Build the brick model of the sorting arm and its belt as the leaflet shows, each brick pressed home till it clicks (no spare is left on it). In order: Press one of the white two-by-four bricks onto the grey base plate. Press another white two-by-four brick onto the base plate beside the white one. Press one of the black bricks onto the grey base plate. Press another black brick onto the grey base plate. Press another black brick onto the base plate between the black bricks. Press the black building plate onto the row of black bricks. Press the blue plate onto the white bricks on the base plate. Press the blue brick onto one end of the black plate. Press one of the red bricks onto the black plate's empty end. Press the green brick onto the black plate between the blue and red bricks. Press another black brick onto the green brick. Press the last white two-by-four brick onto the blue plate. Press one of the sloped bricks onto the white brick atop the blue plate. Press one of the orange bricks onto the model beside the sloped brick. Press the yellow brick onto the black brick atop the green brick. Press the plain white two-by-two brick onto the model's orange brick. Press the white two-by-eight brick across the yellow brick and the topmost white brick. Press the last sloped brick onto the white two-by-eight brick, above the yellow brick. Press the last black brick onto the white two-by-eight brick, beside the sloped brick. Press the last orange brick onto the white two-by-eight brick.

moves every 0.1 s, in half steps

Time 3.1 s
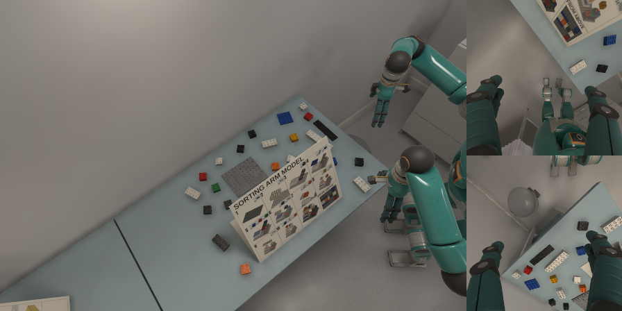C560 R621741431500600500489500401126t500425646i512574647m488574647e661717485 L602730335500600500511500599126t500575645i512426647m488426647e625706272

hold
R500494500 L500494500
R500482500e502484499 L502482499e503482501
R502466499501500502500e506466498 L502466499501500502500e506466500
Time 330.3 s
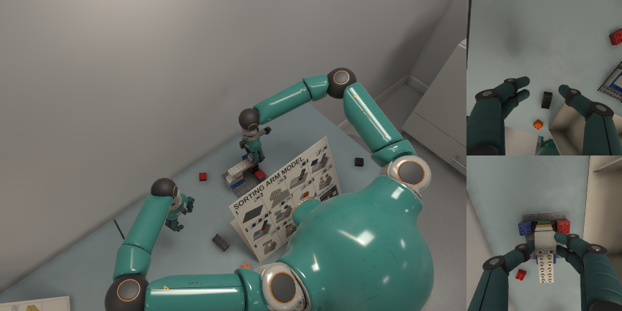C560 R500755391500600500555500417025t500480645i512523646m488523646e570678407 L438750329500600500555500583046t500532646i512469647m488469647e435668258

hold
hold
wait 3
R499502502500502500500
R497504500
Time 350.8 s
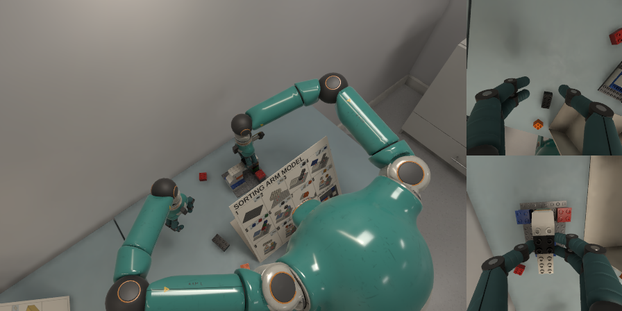C560 R493756387500600500555500416025t500479645i512521645m488521646e564679404 L438750329500600500555500583046t500532646i512469647m488469647e435669258

R500522500500500500500
R500524500t500526488i500480493m500479492
hold
hold
R499516502
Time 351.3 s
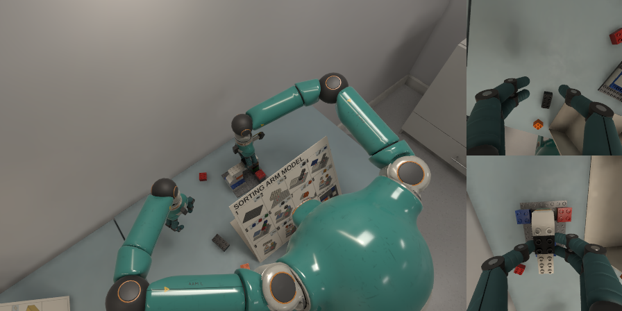C560 R493756387500600500555500416025t500479644i512521645m488521645e564679404 L438750329500600500555500583046t500532646i512469647m488469647e435669258

R499510502
R500504500
R500500500t500520492i500485495m500484495
R500498500t500507498i500495499m500494499
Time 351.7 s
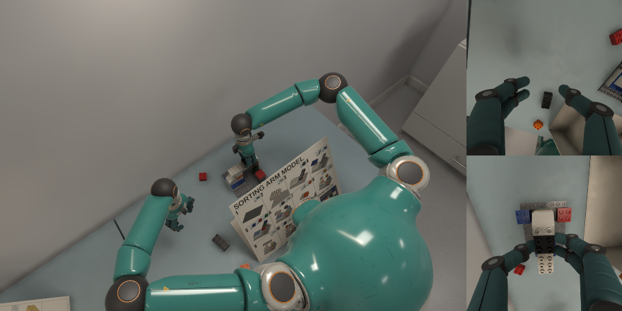C560 R493756387500600500555500416025t500479644i512521645m488521646e564679404 L438750329500600500555500583046t500532646i512469647m488469647e435669258

Rt500499500i500501500m500501500
Rt500498500i500502500m500502500
Rt500497500i500503500m500503500
Rt500497500i500504500m500504500
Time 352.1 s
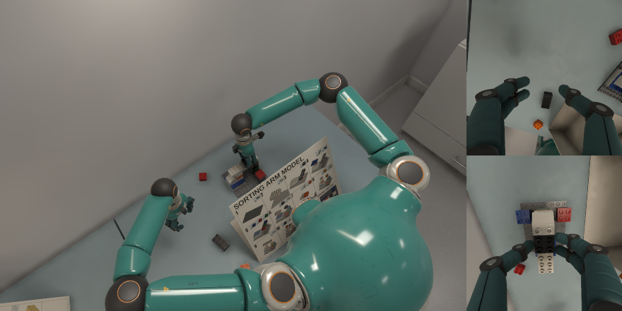C560 R493756387500600500555500416031t500475645i512524646m488524646e564679404 L438750329500600500555500583046t500532646i512469647m488469647e435669257

Rt500492500i500507500m500506500
Rm500506500
hold
hold
R500500500i500501500
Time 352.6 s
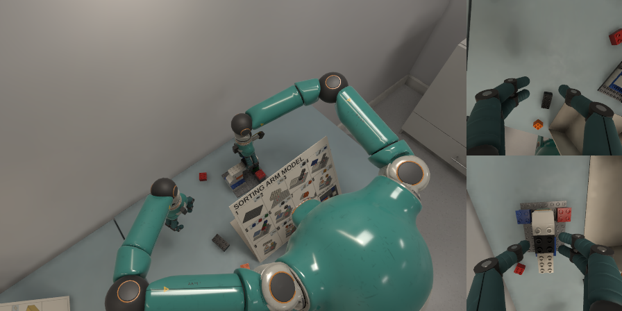C560 R493756387500600500555500416045t500468645i512530646m488530646e564679404 L438750329500600500555500583046t500532646i512469647m488469647e435669258

R500488500
R500472503i500500501
R507460508500498500500
R517456518500494500500
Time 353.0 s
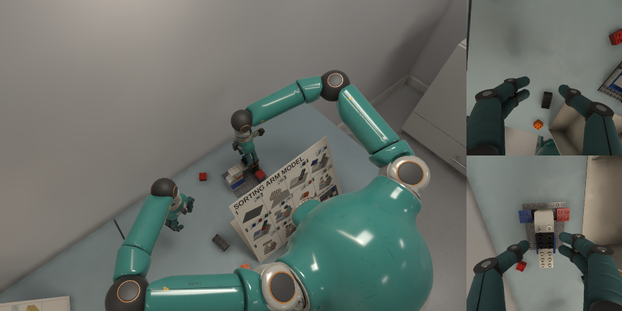C560 R494750388500600500555500417046t500468645i512531647m488531646e565676404 L438750329500600500555500583046t500532646i512469647m488469647e435669258

R531468538500490500500e540480513
R547486558500486500500
R555496564498482499500
R557504565498482499500
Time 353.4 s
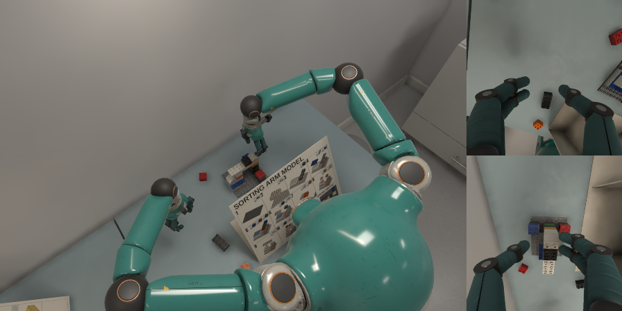C560 R503746399500600500564500423045t500468645i512531647m488531646e576674408 L438750329500600500555500583046t500532646i512469647m488469647e435669258

R555500566500482500500
R557500570500482500500
R559500569500482500500
R558500566501482498500
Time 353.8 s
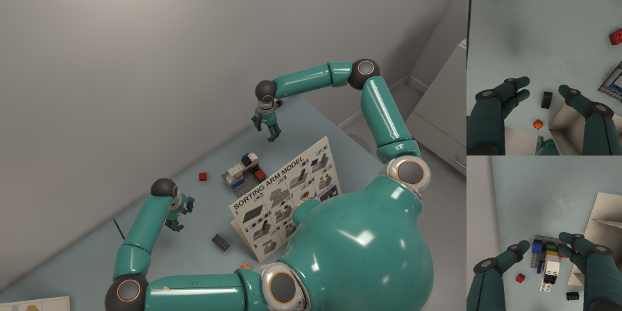C560 R515746414500600500574500432045t500468645i512531647m488531646e590676413 L438750329500600500555500583046t500532646i512469647m488469647e435669258

R557500565501484498500
R555500566500484500500e548500506
R555500566500482500500
R554498565500482500500
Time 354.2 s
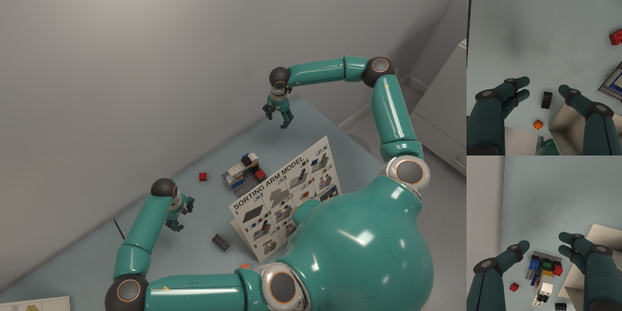C560 R528746428500600500582500442045t500468645i512531647m488531646e600676414 L438750329500600500555500583046t500532646i512469647m488469647e435669258

R552500564500482500500
R552500564501484498500
R548500559501486498500
R541500548500488500500
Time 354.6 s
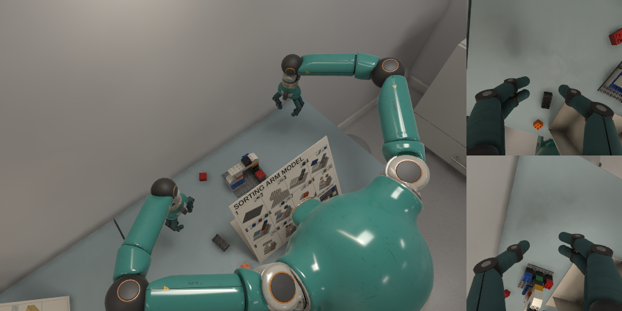C560 R539745441500600500588500453045t500468645i512531647m488531646e608678415 L438750329500600500555500583046t500532646i512469647m488469647e435669258

R534500541500490500500
R529498534502490501500
R521498526
R512500517500496500500
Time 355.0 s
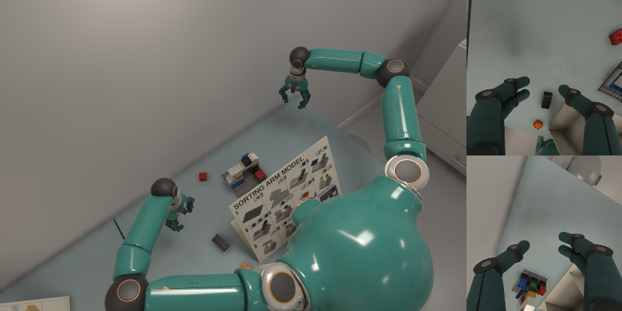C560 R545745449499600500591500459045t500468645i512531647m488531646e612679415 L438750329500600500555500583046t500532646i512469647m488469647e435669258

R508500509
R505500504
R503500502
R500500503
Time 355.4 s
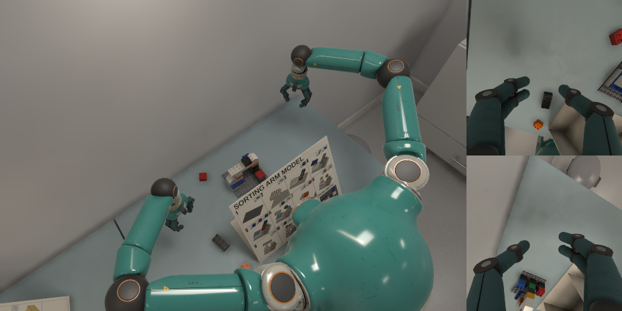C560 R547745450500600500592500460045t500468645i512531647m488531646e612679415 L438750329500600500555500583046t500532646i512469647m488469647e435669258

hold
hold
hold
B496500500
B484500500
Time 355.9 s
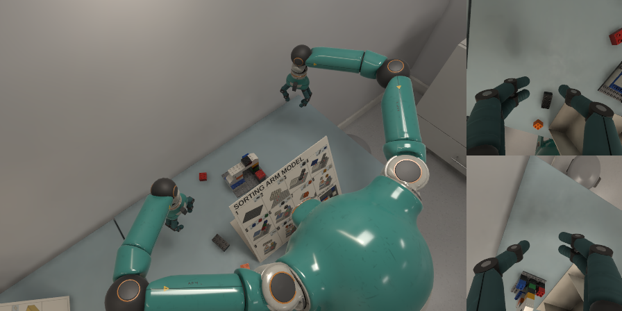C560 R547745450500600500592500460045t500468645i512531647m488531646e612679414 L438750329500600500555500583046t500532646i512469647m488469647e435669257

B468500500
B455500501
B448500501
B450500501
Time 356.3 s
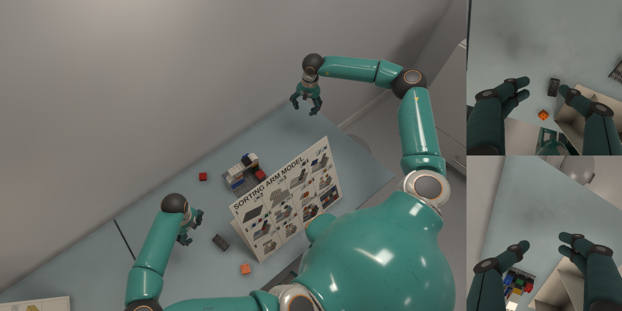C560 R557745436500600500592500460045t500468645i512531647m488531646e622679401 L449750314500600500555500583046t500532646i512469647m488469647e446669243

B459500500
B475500500
B491500500
hold
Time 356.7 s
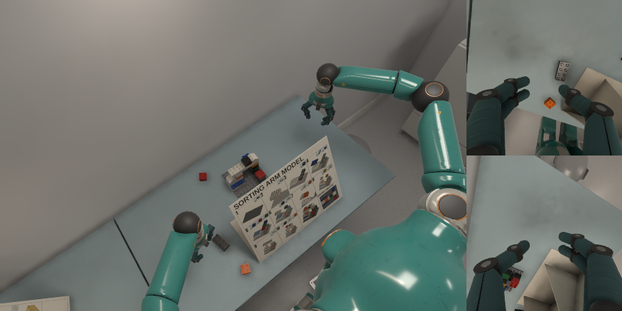C560 R565745426499600500592501460045t500468645i512531647m488531646e630679391 L457750304500600501555499583046t500532646i512469647m488469647e453669233

hold
hold
hold
hold
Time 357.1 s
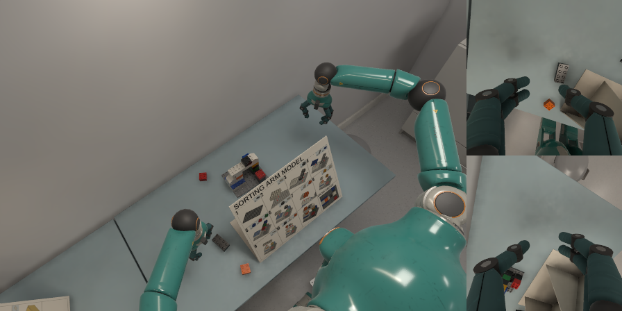C560 R564745427500600500592500460045t500468645i512531647m488531646e629679391 L456750305500600500555500583046t500532646i512469647m488469647e453669234

hold
hold
hold
hold
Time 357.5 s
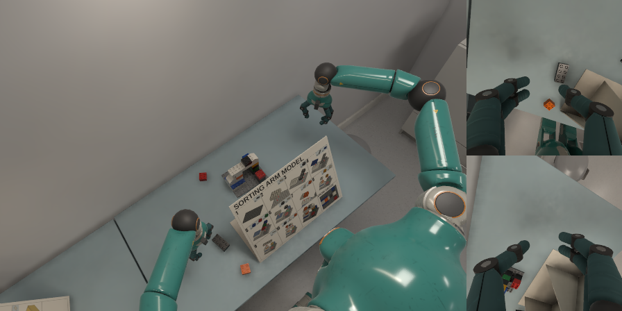C560 R564745427500600500592500460045t500468645i512531647m488531646e629679391 L456750305500600500555500583046t500532646i512469647m488469647e453669234

L506506495500494500500m500501500
L513512492500488500500
L520518487500482500500
L525522484500476500500
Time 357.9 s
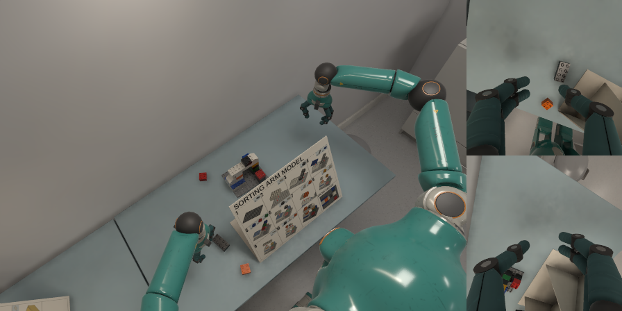C560 R564745427500600500592500460045t500468645i512531647m488531646e629679391 L458753303500600500548500588045t500532646i512469647m488469647e453669233

L531528478500470500500
L536532475500466500500
L539534474500464500500
L540536473500464500500
